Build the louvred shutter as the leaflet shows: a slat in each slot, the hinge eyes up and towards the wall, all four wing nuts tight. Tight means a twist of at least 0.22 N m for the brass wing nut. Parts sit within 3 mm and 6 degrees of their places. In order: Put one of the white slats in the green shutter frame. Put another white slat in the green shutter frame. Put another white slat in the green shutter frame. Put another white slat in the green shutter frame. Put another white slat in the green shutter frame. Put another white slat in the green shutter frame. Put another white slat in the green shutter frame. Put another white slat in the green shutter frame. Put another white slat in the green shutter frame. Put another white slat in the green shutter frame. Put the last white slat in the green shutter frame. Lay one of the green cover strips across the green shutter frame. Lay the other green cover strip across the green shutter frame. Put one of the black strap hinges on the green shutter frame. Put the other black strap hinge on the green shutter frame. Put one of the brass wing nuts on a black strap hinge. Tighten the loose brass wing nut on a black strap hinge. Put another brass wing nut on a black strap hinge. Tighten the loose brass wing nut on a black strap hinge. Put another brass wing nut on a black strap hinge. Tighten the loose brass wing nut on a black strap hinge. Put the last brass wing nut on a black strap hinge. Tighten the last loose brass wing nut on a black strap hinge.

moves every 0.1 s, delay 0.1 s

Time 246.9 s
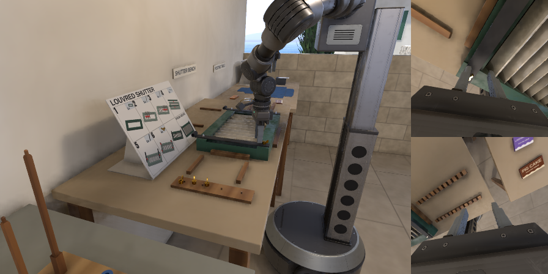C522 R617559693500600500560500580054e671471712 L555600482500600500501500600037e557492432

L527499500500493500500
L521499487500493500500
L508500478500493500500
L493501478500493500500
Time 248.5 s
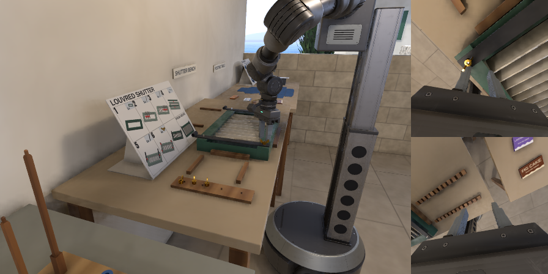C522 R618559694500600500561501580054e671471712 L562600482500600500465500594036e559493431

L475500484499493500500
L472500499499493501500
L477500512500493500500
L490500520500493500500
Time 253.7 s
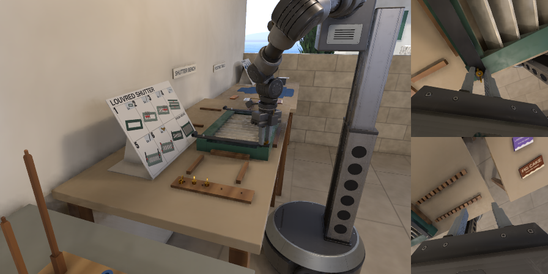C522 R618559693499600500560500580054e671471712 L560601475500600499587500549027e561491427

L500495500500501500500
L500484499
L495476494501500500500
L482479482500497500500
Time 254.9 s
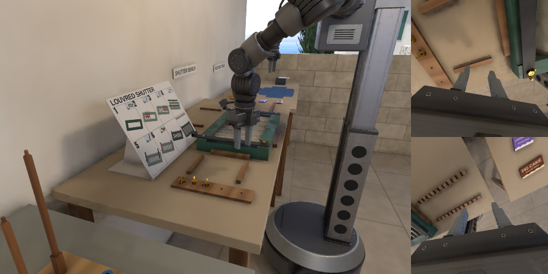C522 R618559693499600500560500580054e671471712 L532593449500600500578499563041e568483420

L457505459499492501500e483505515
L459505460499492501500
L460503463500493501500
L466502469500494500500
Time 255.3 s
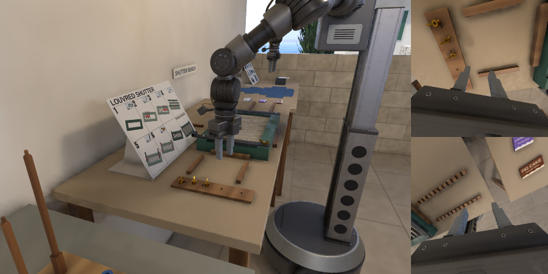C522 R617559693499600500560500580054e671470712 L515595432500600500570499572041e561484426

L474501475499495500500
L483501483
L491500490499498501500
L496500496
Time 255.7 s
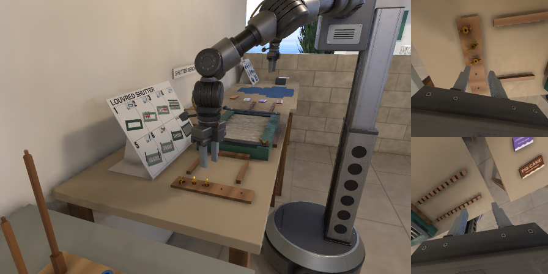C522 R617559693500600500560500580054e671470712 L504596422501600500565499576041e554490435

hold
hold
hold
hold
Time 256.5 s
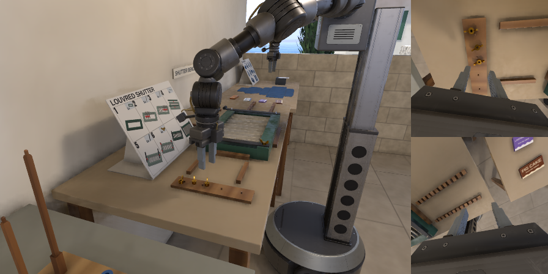C522 R617559693499600500560500580054e671470712 L503596421500600500559500581041e554491436

L501503500500480500500
L500502501500480500500
L500502501500481500500
L500502500500481500500
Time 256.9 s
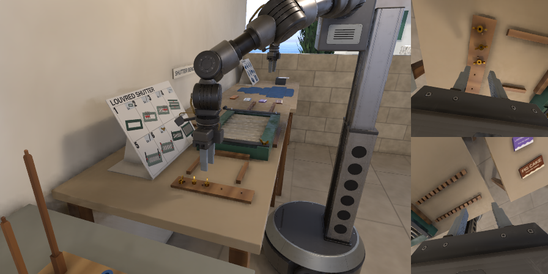C522 R617559693499600500560500580054e671470712 L503597420500600500535500594041e554492436

L501502499500481500500
L501503499500480500500
L500503500500481500500
L499503500500481500500
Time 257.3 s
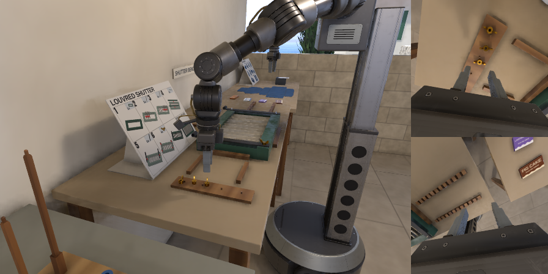C522 R618559693499600500560500580054e671470712 L504598420500600500509500600041e554494436

L500502500500481500500
L500502501500480500500
L500502500500480500500
L500503500500481500500
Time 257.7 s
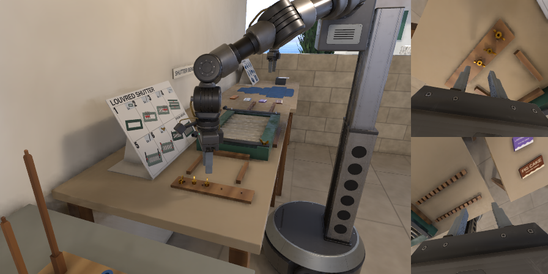C522 R617559693499600500560500580054e671470712 L503599420500600500482500598041e554496437

L500505500500481500500
L500509500500482500500
L501518500500486500500
L500526501500491500500
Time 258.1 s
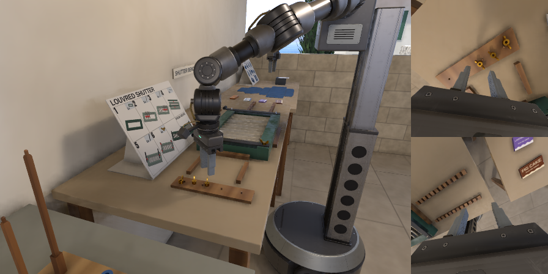C522 R618559693499600500560500580054e671470712 L504601420500600500456500590041e554499439

L501525500500495500500
L499518500
L499509499
hold
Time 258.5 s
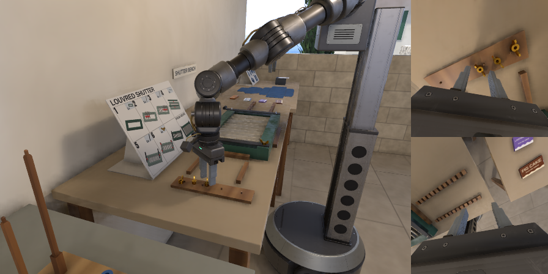C522 R617559693500600500560500580054e671470712 L504610420500600500448500586041e551509449

hold
hold
L500500499500500500460
hold
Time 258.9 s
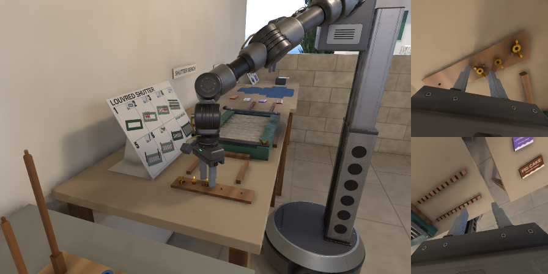C522 R618559693499600500560500580054e671470712 L504611420500600500448500586041e551510451

hold
hold
hold
hold
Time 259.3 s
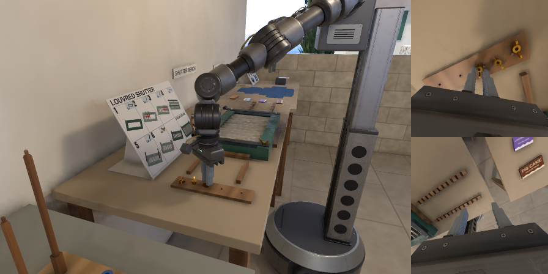C522 R617559693500600500560500580054e671470712 L503611420500600500448500586008e551511451

hold
hold
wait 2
L500500500500500500520
hold
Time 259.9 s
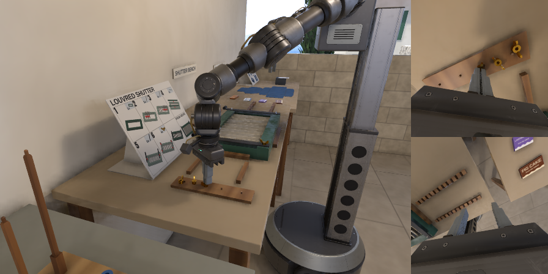C522 R618559693499600500560500580054e671470712 L504611420500600500448500586002e551511451

hold
hold
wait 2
L500501501
L500503501
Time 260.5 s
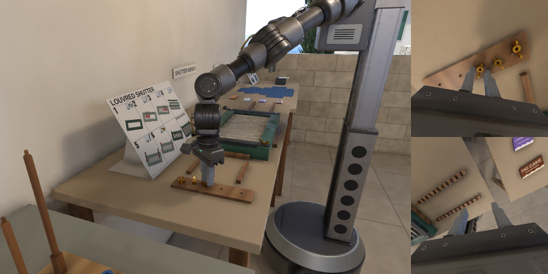C522 R618559693499600500560500580054e671470712 L503611420500600500448500586022e551511451

L500503501
L500502500
hold
hold
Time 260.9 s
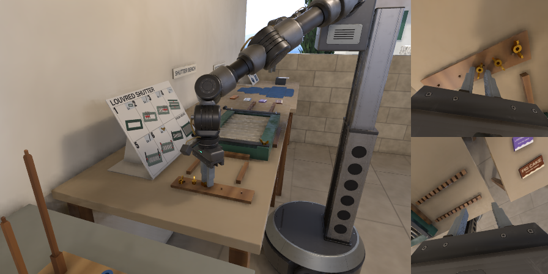C522 R617559693499600500560500580054e671470712 L503612420500600500449500586022e551512452

hold
L500500500500500500478
hold
hold
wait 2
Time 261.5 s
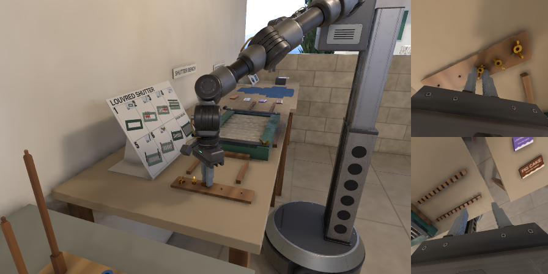C522 R618559693499600500560500580054e671470712 L503612420500600500449500586014e551512452

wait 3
L502488502e504480475
L504477505e510464456
L510473514500502500500e518460448
L518480525500504500500
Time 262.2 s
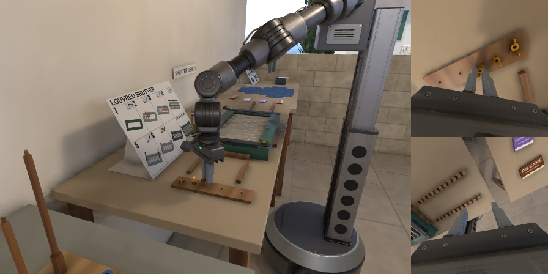C522 R617559693500600500560500580054e671470712 L504608421500600500448500586013e553505444

L522483532500504500500
L524485540501504500500
L525488546501505499500
L528489549501506499500
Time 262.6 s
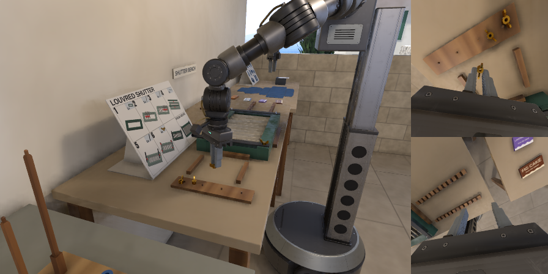C522 R618559693499600500560500580054e671470712 L512601433499600500453500588013e561494429

L530488548500506499500
L531489546500505500500
L531491547501505500500
L531492549501505499500
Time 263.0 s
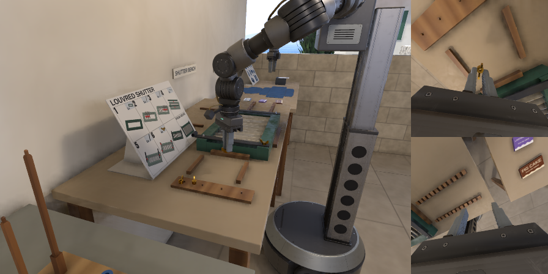C522 R617559693500600500560500580054e671470712 L523596453499600499460501592013e565491425

L531492550500506499500
L529493550500506499500
L529493551500506499500e484507517
L530493550500505499500e481509522
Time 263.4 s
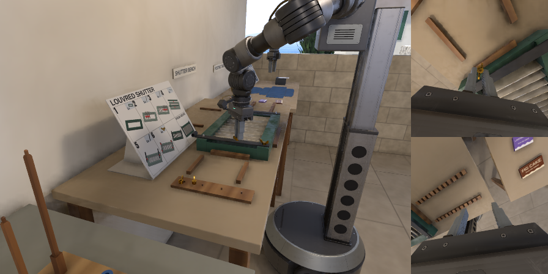C522 R618559693500600500560500580054e671470712 L535593473500600500467500594013e562493427

L532494550500505500500e480512526
L531495551500506500500e476513534
L530495551500506500500e471507541
L528494552500506499500e465499551
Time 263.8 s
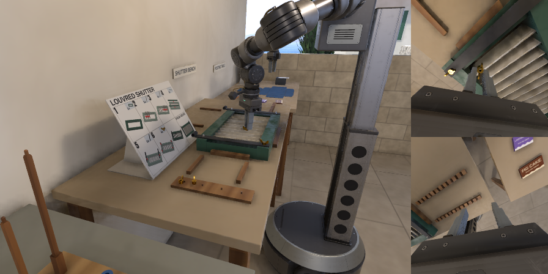C522 R618559693499600500560500580054e671470712 L547590493500600500474500597013e554498438

L528493551500505499500e464493559
L530494550500505499500e465490567
L531495548500506500500e469488573
L531494548500506500500e476492577
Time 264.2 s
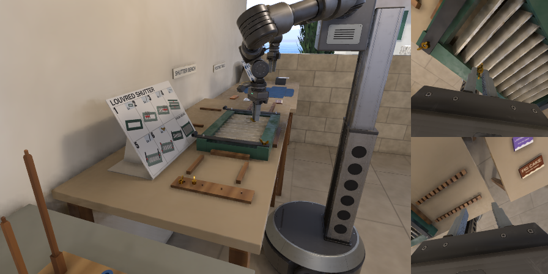C522 R617559693500600500560500580054e671470712 L559588514500600500482500598013e540496461

L532492550500506500500e482491583
L532493550500505499500e492494583
L532495550500505499500e500491585
L532497549500505500500e505491581
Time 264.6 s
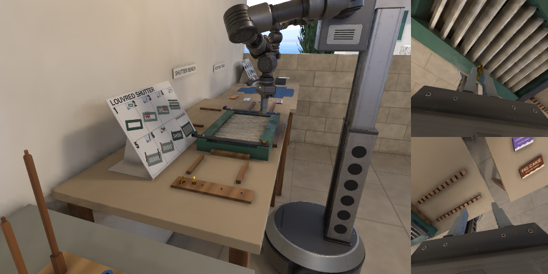C522 R617559693499600500560500580054e671471712 L571585534500600500490500599013e532493493

L530497549500506500500
L531498549500506500500
L531499549500506500500e522497565
L530500548500506500500e526492563
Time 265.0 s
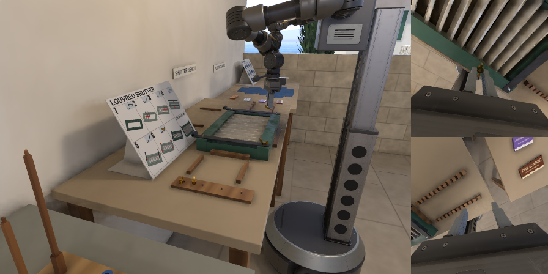C522 R618559693500600500560500580054e671470712 L583584554500600500497500600013e536491524

L529500548501506500500e527493555
L529499548501505500500e529498548
L527500545500505500500e528501541
L522505535500504500500e525505531
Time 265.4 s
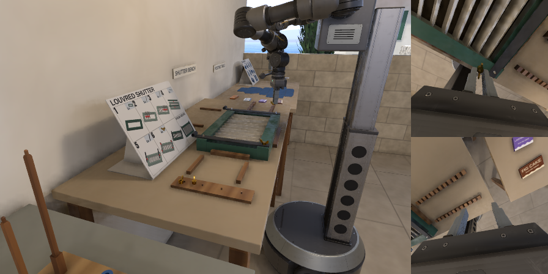C522 R618559693500600500560500580054e671471712 L595584573500600500505500600013e547489547

L516511525501503499500
L508513513
L503512504e505515500
L500507500e502511498
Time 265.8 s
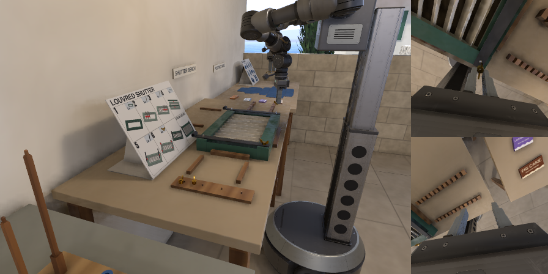C522 R618559694499600500560501580054e671470712 L602588585501600500510500600013e555492556

Le501506499
hold
hold
hold
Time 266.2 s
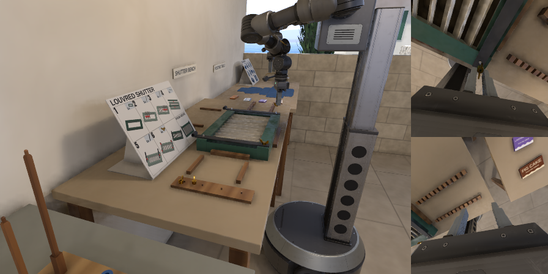C522 R617559693499600500560500580054e671471712 L602590585501600500510500600013e555495556

hold
hold
L500505499
L501513499
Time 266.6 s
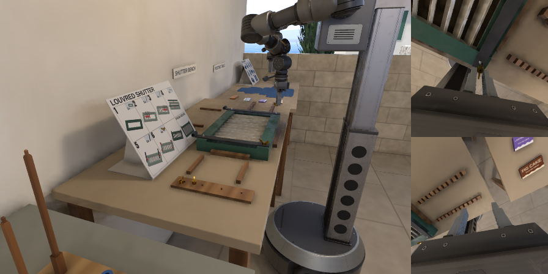C522 R618559693499600500560500580054e671471712 L602590585501600500510500600013e555495556

L501518499
L500517499
L500511499500500501500
L500505500
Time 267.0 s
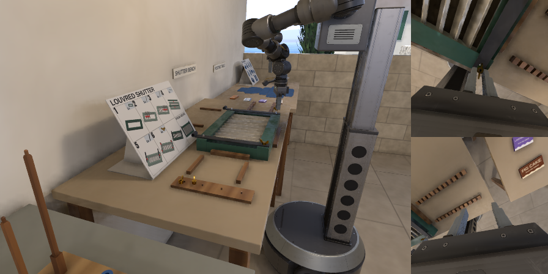C522 R618559693499600500560500580054e671471712 L602596584501600500510500600013e556499555

L500502500
hold
L500501500
L500502499
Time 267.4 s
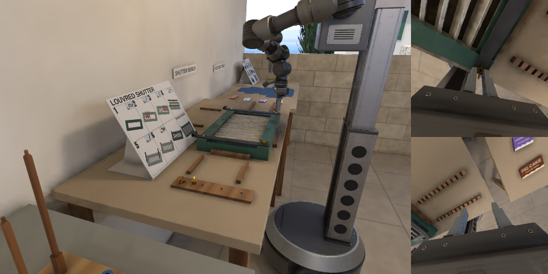C522 R618559693499600500560500580054e671471712 L602597585500600500510500600013e557501555

hold
L501501499
L501501500
L501502501
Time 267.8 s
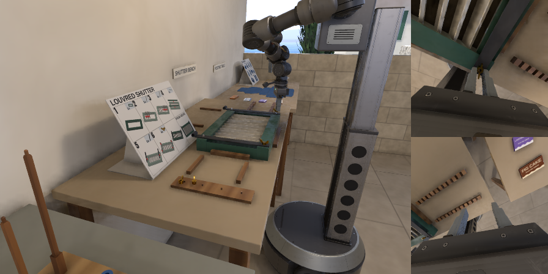C522 R618559693499600500560500580054e671471712 L602598584500600500510500600013e557501555

L500502501500504499500
L500501500500512499500
L500501499500517500500
L499501498500519500500
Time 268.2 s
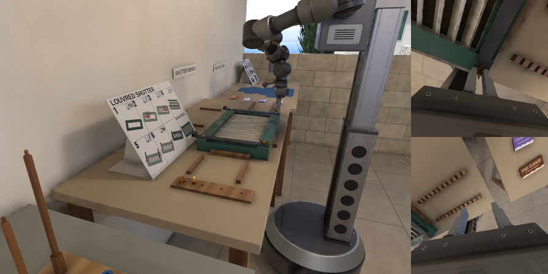C522 R618559693499600500560500580054e671471712 L602598584500600500520500598013e557501555

L499501498500519500500
L500501498500519500500
L500501498500519500500
L500501498500519500500
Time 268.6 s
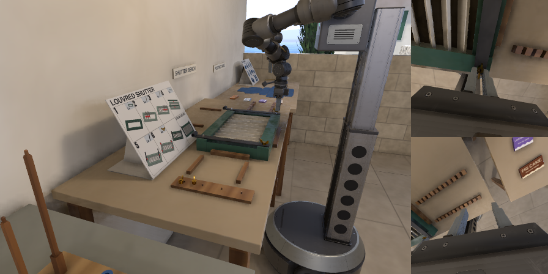C522 R618559693499600500560500580054e671471712 L602598584500600500544500590013e557499556

L499501499499519500500
L499501499499519500500
L499501499500519500500
L499501498500519500500
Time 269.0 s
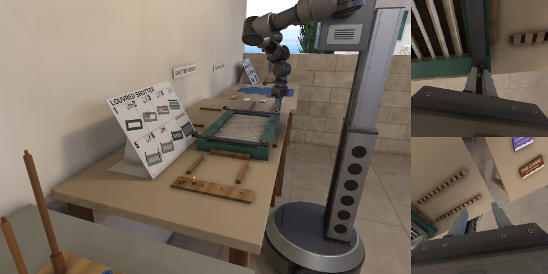C522 R618559693499600500560500580054e671471712 L602598584500600500566501575013e557497557

L500501498500515499500
L500501499
hold
hold
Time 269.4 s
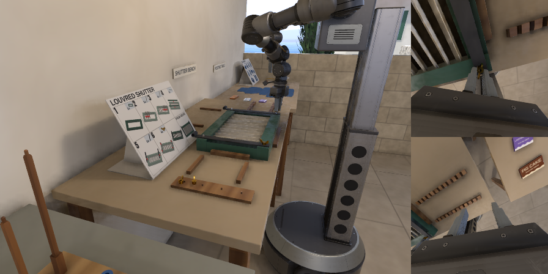C522 R617559693499600500560500580054e671471712 L601598583500600500577500564013e557496557

L500501499
L500501498
hold
L501501498
L502501500
L501501501
L500501502
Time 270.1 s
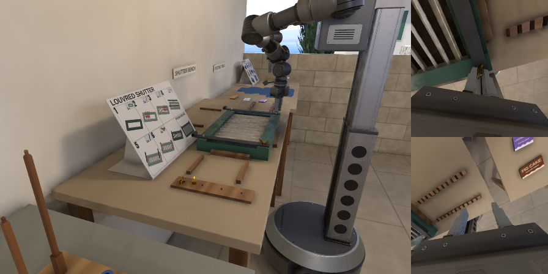C522 R618559693499600500560500580054e671471712 L602598583500600500577500564013e557496557

L498501502
L497501501
L497501498
L499501496
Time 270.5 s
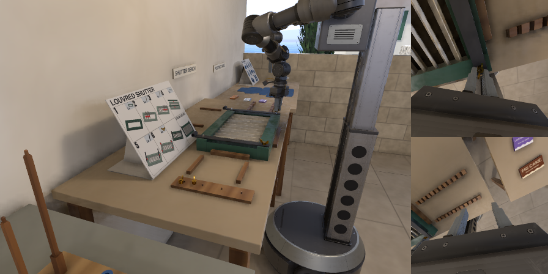C522 R618559693499600500560500580054e671471712 L601598584501600500577500564013e557496557

L501501496
L503501496
L503501499
L502501501
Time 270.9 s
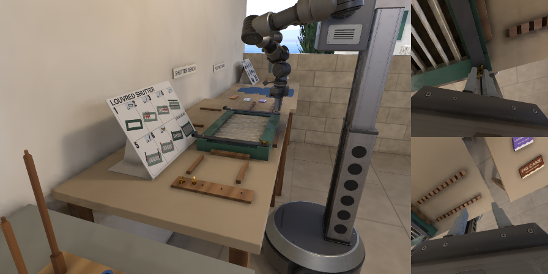C522 R618559694499600500560501580054e671471712 L602598583500600501577499564013e557496557

L500501502
L497501502
L496501499
L496500496
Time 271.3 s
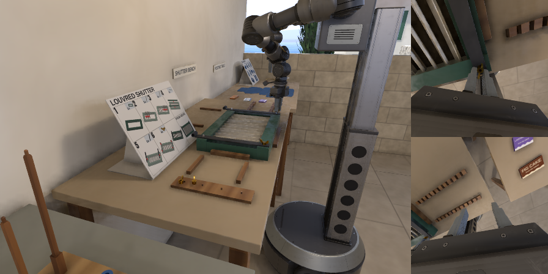C522 R618559693499600500560500580054e671471712 L602598584501600500577500564013e557496557

L498501495
L500501495
L502502496
L503502498
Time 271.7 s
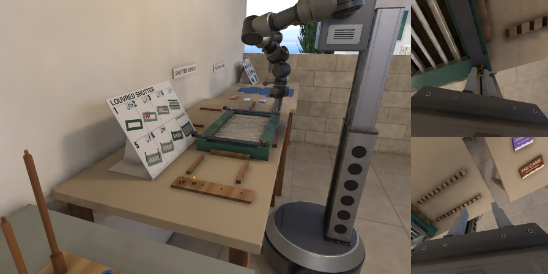C522 R618559694499600500560501580054e671471712 L602598584501600501577499564013e556497556

L501501499
L499500499
hold
hold
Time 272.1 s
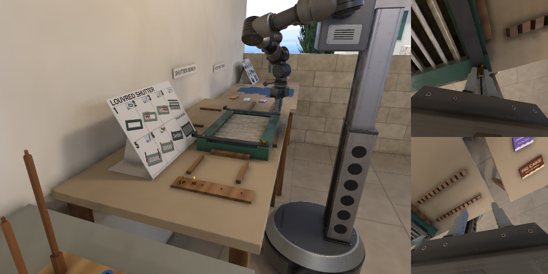C522 R617559693500600500560500580054e671471712 L602599584501600500577500564013e557497557

hold
L498500499500500501523
L499500499
hold
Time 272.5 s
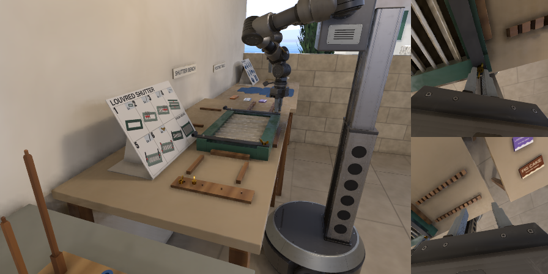C522 R618559693499600500560500580054e671471712 L602599583500600500577500563015e557497557

hold
hold
L501501503
L501501508e503505501
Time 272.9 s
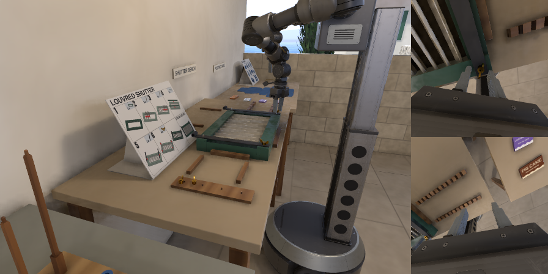C522 R617559693499600500560500580054e671471712 L601599583500600500577500564036e557497557

L499501515500498500500e504510500
L495500522500496500500e504512499
L500500523500494500500e508515501
L512501520500493500500e514515507
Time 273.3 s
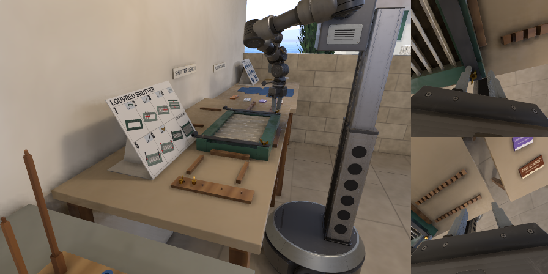C522 R618559693499600500560500580054e671471712 L601599590500600500575500566036e559500557

L521501508500493500500e515513508
L524501495501493500500e510509505
L518500484501494500500e502508497
L509500478500494499500
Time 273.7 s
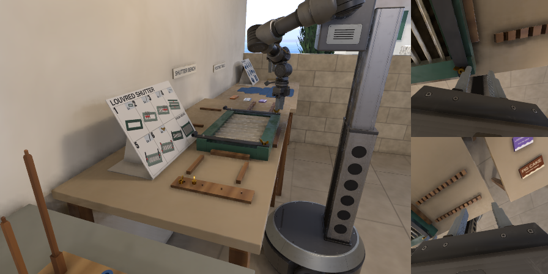C522 R617559694500600500560500580054e671470712 L608599592500600500568500573036e563505559

L494500479500493499500
L481501486500492500500
L473501497499493500500
L469500509499493501500
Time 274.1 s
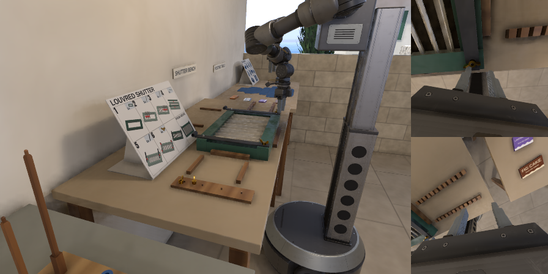C522 R618559693499600500560501580054e671470712 L606599586501600500561500579036e560507555

L480500519500493500500
L496500525500493500500
L512500519500494500500
L521499508501494501500
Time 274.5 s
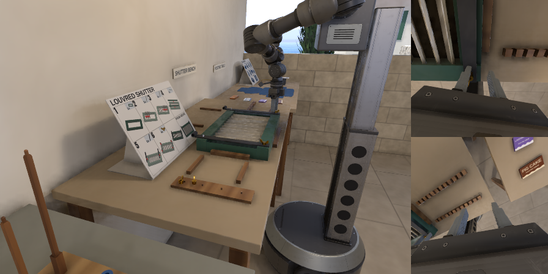C522 R617559693500600500560500580054e671470712 L599600592501600499553500585037e559506554

L524499496501493500500e510502509
L525500486501493499500e506502505
L512500479500493499500
L495500477499493499500
